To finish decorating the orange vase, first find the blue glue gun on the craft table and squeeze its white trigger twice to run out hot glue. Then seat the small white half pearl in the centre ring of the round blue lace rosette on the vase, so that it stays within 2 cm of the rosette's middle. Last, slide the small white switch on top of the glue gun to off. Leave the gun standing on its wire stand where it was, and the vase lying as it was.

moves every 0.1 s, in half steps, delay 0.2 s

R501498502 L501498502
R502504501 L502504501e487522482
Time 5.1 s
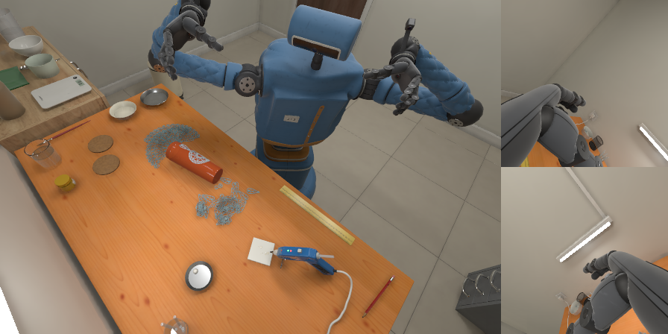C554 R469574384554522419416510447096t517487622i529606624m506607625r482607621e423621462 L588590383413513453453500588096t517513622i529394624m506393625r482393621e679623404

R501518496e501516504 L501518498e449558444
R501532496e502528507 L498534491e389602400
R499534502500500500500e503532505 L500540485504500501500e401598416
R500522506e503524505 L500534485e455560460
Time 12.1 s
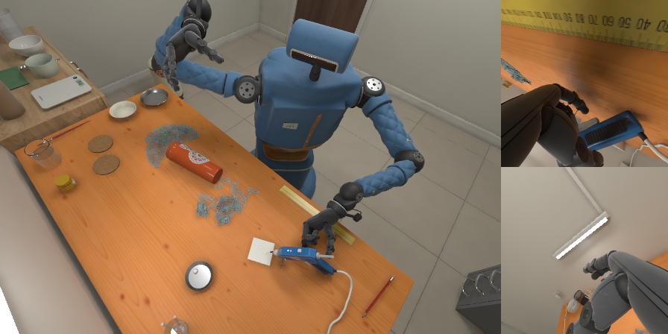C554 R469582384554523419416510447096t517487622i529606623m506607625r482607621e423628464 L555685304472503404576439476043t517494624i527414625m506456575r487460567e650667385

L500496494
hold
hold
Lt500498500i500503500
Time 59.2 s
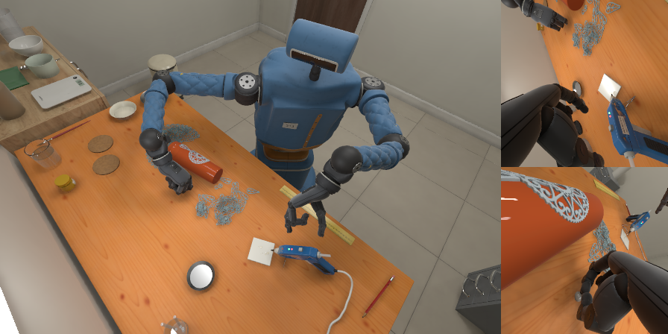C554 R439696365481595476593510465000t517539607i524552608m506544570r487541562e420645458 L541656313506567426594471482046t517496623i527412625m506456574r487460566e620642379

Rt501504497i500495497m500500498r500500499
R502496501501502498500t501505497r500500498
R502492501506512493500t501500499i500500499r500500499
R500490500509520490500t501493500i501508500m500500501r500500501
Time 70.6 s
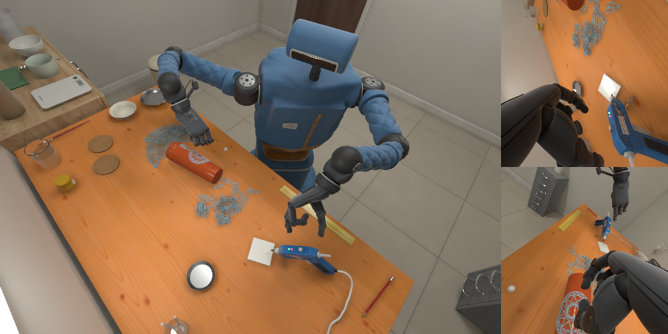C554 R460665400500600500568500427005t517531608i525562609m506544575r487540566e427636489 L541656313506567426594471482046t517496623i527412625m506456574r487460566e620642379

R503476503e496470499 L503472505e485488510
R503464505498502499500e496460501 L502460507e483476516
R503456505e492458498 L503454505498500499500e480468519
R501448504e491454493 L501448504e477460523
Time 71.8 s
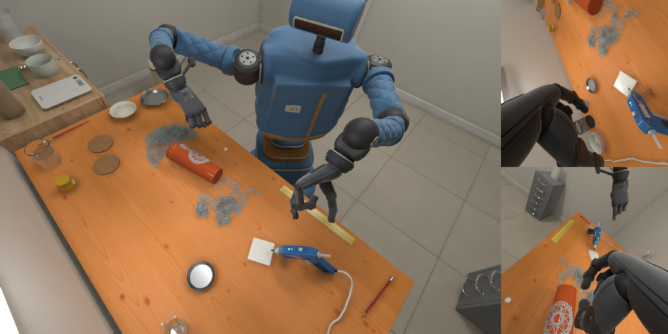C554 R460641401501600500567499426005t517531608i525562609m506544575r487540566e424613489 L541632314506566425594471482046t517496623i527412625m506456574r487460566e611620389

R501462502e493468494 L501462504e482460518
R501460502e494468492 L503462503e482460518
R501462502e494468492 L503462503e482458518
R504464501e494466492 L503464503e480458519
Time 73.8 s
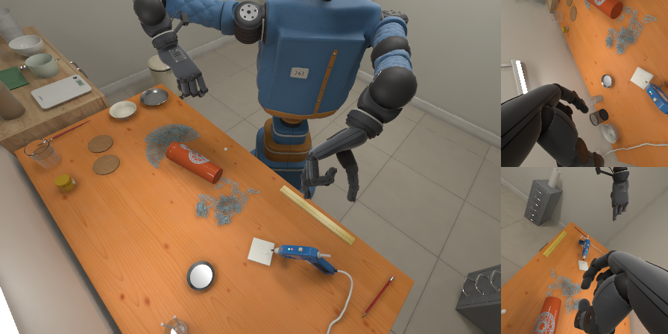C554 R460613400501600500567500426005t517531608i525562609m506544575r487540566e422583488 L541604313506567426594471482046t517496623i527412625m506456574r487460566e595580406

R507542506500504500500
R511570512499508502500
R515588515498510501500
R516598517498510499500
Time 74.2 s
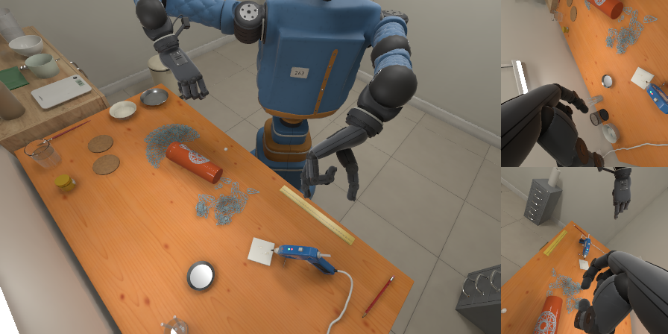C554 R461619401500600501566500425005t517531608i525562609m506544575r487540566e422581491 L541604313506567426594471482046t517496623i527412625m506456574r487460566e595580406

R518600518500512500500
R521598521500512500500
R526596524499512502500
R531592532498512501500
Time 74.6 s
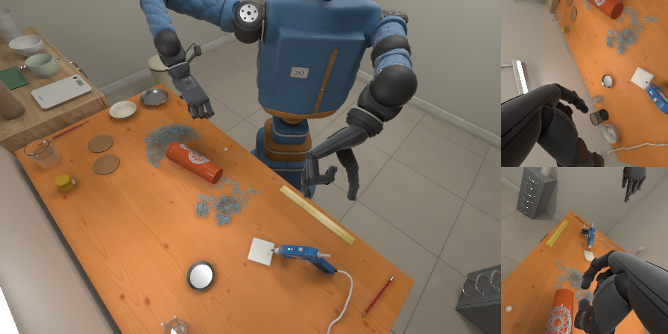C554 R465644405500600500558500419005t517531608i525562609m506544575r487540566e423578493 L541604313506567426594471482046t517496623i527412625m506456574r487460566e595580406

R535586537498510499500
R539578540500510500500e489528487
R537574538499510502500e490546483
R534572533498508501500
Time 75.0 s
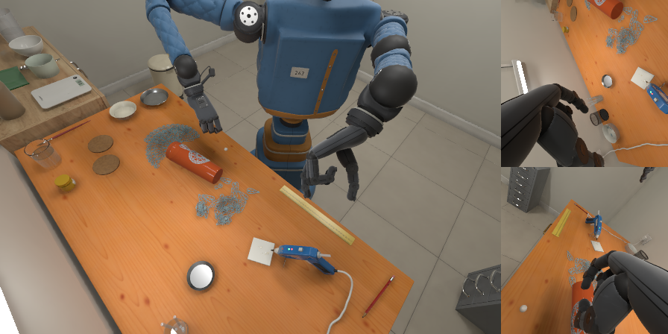C554 R472664412500600500551500414005t517531608i525562609m506544575r487540566e422580490 L541604313506567426594471482046t517496623i527412625m506456574r487460566e595580406

R531578530498508501500
R526582524499510502500
R518578518499510502500
R511570512498508499500
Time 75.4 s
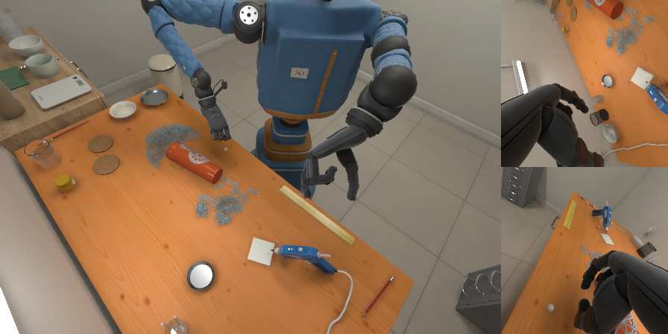C554 R478680418500600500546500411005t517531608i525562609m506544575r487540566e420591484 L541604313506567426594471482046t517496623i527412625m506456574r487460566e595580406

R506544508
R503514505499502502500
hold
R504496501500500500500
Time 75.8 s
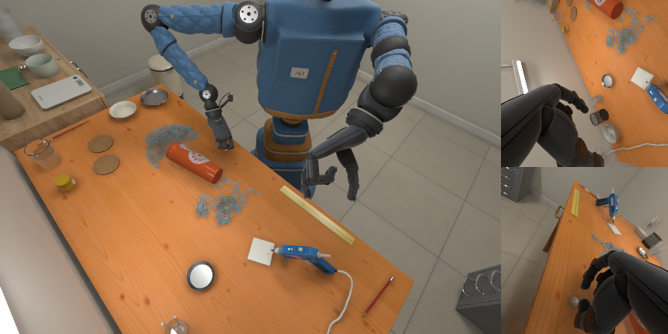C554 R480693420500600499542499409005t517531608i525562609m506544575r487540566e420596479 L541604313506567426594471482046t517496623i527412625m506456574r487460566e595580406

R502498501
R500510500
R501524498
R502526499
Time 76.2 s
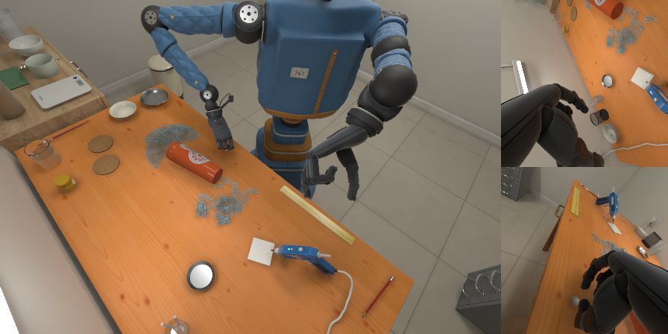C554 R480694420500600500542500409005t517531608i525562609m506544575r487540566e420597478 L541604313506567426594471482046t517496623i527412625m506456574r487460566e595580406

R502520501
R501510502
R501504502
hold
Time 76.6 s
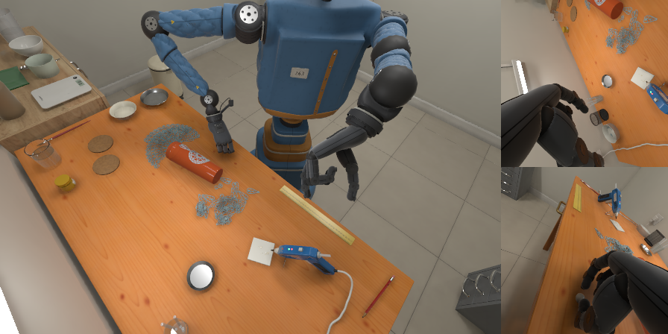C554 R480699419500600500542500409005t517531608i525562609m506544575r487540566e420600475 L541604313506567426594471482046t517496623i527412625m506456574r487460566e595580406

hold
R502498501t500501500i500499500
Rt500505500i499495500
R503498503
R503498503i499495500
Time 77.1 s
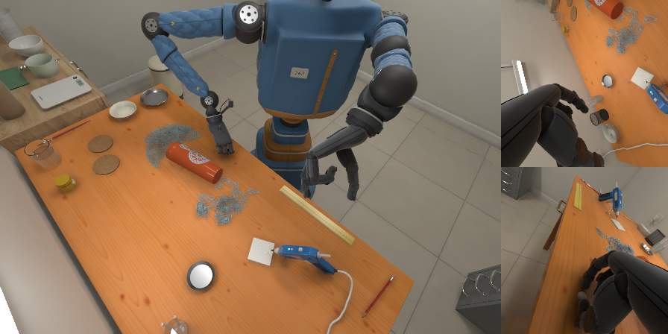C554 R480699419500600500542500409003t517532608i525561609m506544575r487540566e420600474 L541604313506567426594471482046t517496623i527412625m506456574r487460566e595580406

Rt501499499i500499499
Rt501502498i500497498m500500499r500500499
Rt502505497i500495497m500500497r500500497
Rt501507497i500494497
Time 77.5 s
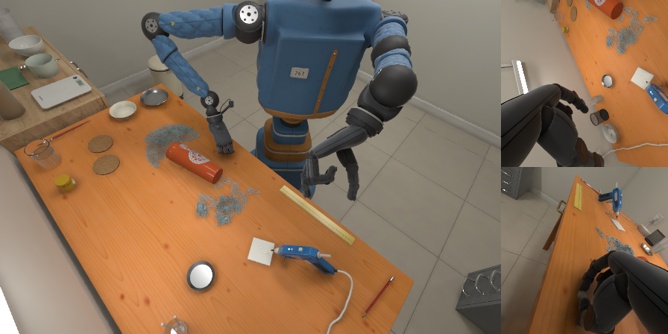C554 R480699419500600500542500409002t517533608i525558609m506544574r487540566e420600474 L541604313506567426594471482046t517496623i527412625m506456574r487460566e595580406

Rm500500497r500500497
Rm500500497r500500497
Rm500500497r500500497
Rm500500497r500500497
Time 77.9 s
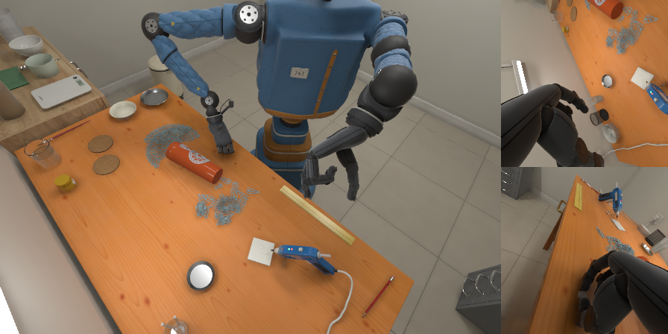C554 R480699419500600500542500409002t517533607i525558609m506544571r487540563e420600474 L541604313506567426594471482046t517496623i527412625m506456574r487460566e595580406

hold
Rt502507497m500500497r500501497
hold
Rm500500497
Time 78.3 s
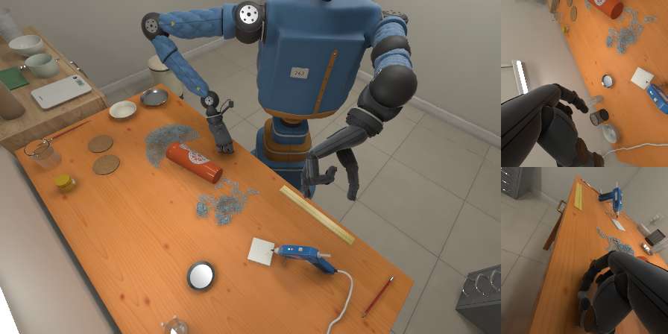C554 R480699419500600500542500409002t517533607i525558609m506544566r487541558e420600474 L541604313506567426594471482046t517496623i527412625m506456574r487460566e595580406

Rm500501498r500501499
hold
R501494502
R501490502
R502486501
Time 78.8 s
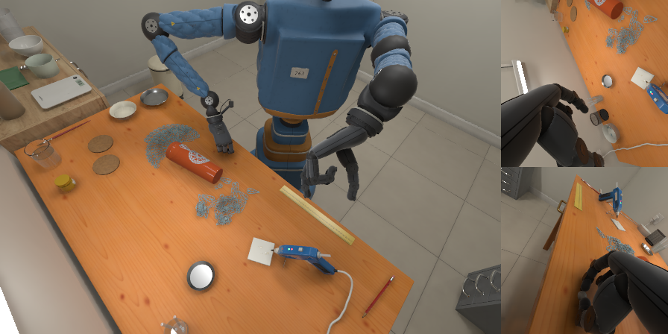C554 R480699419500600500542500409002t517533607i525558609m506545564r487542557e420600475 L541604313506567426594471482046t517496623i527412625m506456574r487460566e595580406

R502486501
R501488502
R501494502
hold
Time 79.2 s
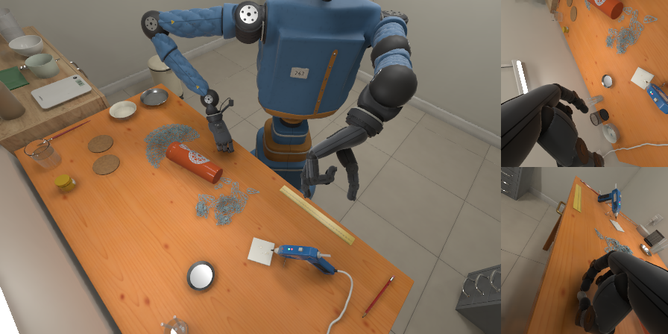C554 R480697419500600500542500409001t517533607i525558609m506545564r487542557e420599476 L541604313506567426594471482046t517496623i527412625m506456574r487460566e595580406

hold
R501504502
R501510502
R501510502
